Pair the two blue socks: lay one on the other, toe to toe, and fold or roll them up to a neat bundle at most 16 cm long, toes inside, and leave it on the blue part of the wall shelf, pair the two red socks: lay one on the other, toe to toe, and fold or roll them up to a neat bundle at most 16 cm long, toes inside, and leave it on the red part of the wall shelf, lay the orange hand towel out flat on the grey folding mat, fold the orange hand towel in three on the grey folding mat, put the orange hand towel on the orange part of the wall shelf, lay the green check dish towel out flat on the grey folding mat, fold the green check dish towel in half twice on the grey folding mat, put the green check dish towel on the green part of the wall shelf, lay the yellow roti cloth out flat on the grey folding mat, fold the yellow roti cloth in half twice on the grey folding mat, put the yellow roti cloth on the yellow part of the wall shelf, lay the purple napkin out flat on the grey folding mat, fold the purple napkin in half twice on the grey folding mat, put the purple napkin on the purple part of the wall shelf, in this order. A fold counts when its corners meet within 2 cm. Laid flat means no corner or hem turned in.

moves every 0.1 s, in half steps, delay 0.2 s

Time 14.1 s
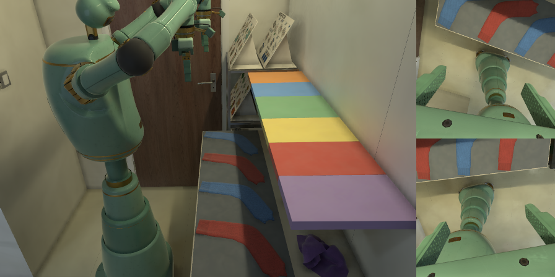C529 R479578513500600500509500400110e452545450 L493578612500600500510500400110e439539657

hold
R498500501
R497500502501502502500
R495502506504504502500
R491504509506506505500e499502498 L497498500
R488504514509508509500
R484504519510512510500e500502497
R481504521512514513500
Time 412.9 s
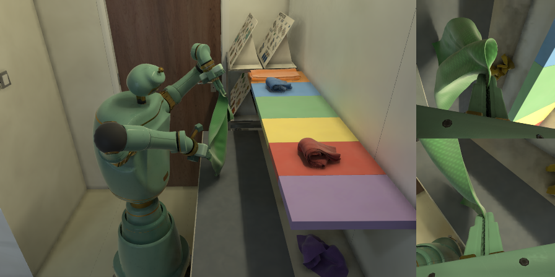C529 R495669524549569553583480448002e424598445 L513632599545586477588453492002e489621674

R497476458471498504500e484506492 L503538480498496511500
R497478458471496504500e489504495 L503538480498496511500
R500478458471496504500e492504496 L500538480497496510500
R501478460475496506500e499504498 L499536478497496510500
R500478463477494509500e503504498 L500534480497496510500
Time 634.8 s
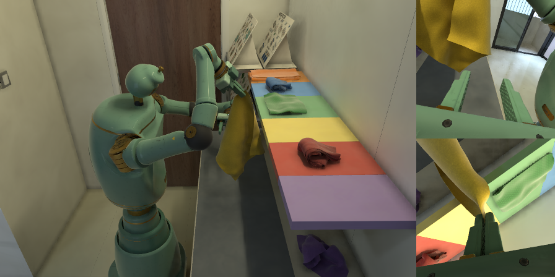C529 R530604531570570512517467593002e487612469 L515668573481517403402499519044e468677668

R493496497478512479500
R492494496478514479500e475458503
R493496497479514481500
R493496497479512481500e477462509
R493494497479512481500
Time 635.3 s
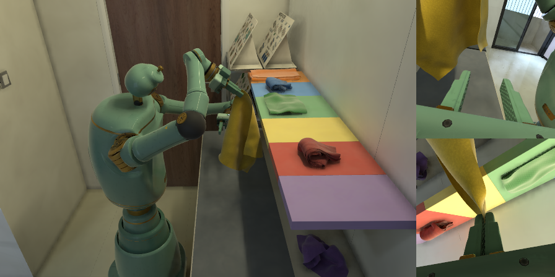C529 R529603530583555489524484596002e482602470 L515668573481517403402499519044e468677668

R492494496480512482500e476464515
R493496497483512483500
R494496499484510484500e477466519
R494494499482510486500
R492494499485510486500
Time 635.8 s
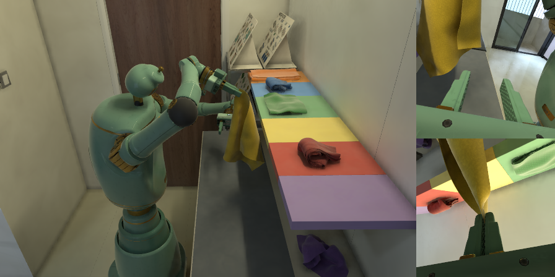C529 R528603530588539472532495595002e476592474 L515668573481517403402499519044e468677668

hold
hold
R499500498500500500500
hold
hold
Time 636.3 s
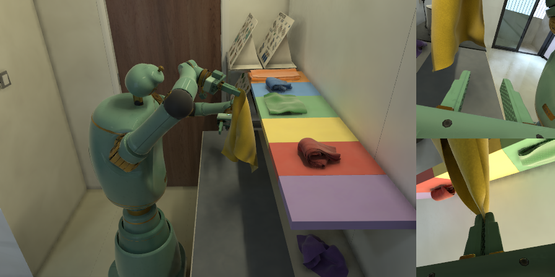C529 R527602530589531466536499593002e474589476 L515668573481517403402499519044e468677668

hold
hold
hold
hold
hold
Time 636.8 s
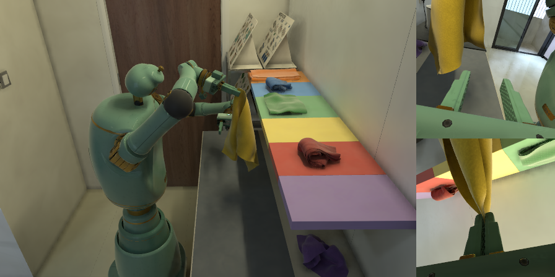C529 R527602530589531466536499593002e474589476 L515668573481517403402499519044e468677668

hold
hold
hold
hold
hold
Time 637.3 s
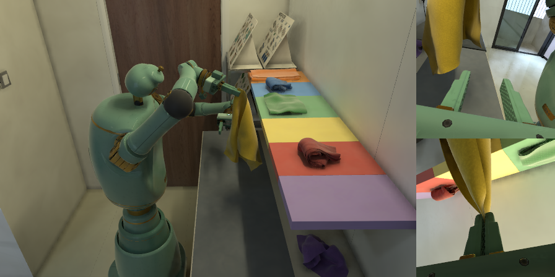C529 R527602530589531466536499593002e474589476 L515668573481517403402499519044e468677668

hold
hold
hold
hold
hold
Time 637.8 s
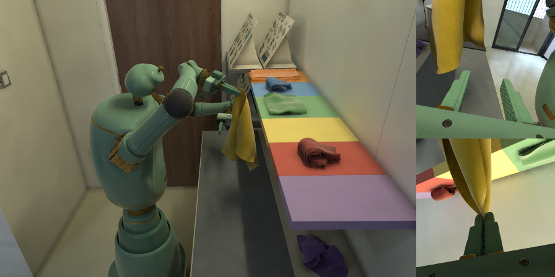C529 R527602530589531466536499593002e474589476 L515668573481517403402499519044e468677668

hold
hold
hold
hold
hold
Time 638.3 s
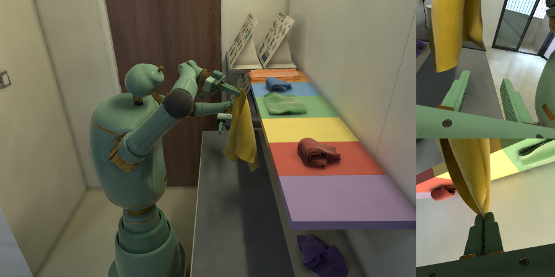C529 R527602530589531466536499593002e474589476 L515668573481517403402499519044e468677668

hold
hold
hold
hold
hold
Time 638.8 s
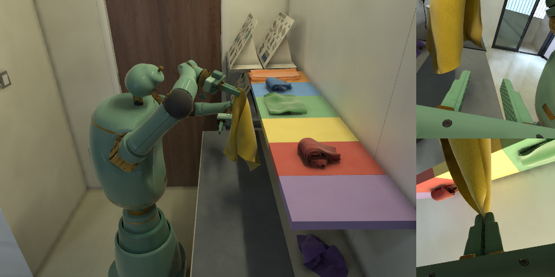C529 R527602530589531466536499593002e474589476 L515668573481517403402499519044e468677668

hold
hold
hold
L489496495502494499500
L479492488503486500500
L476490483503482500500
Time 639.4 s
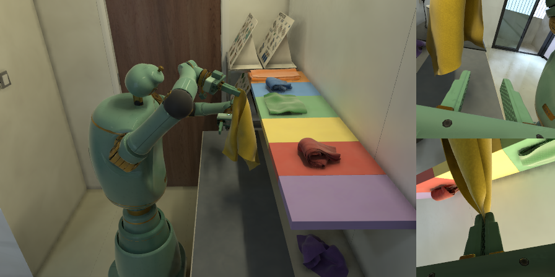C529 R527602530589531466536499593002e474589476 L513667572485518403401499516044e467677668

L479490481504480499500
L481490477506478501500
L481490474506476501496
L483492470506476501500
L487494468506476501500
